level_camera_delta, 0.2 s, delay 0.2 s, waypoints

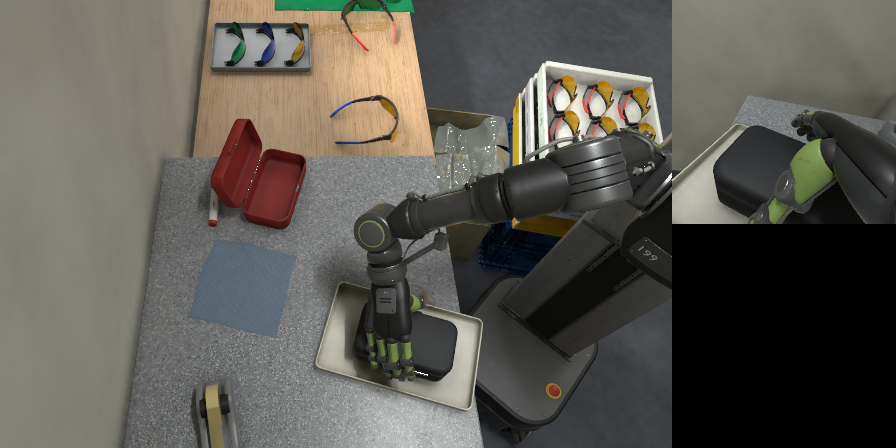R 176 846 250, 47 86 -16, -26 -4 -96, 83, tips 16 -17 107, 25 116 100, 7 117 105, -11 117 101, -33 111 80. Camera 916, 4 87 49, 100 -5 0

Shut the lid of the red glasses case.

R500485500500500500500t500499500i500500500m500500500r500499500l500499501
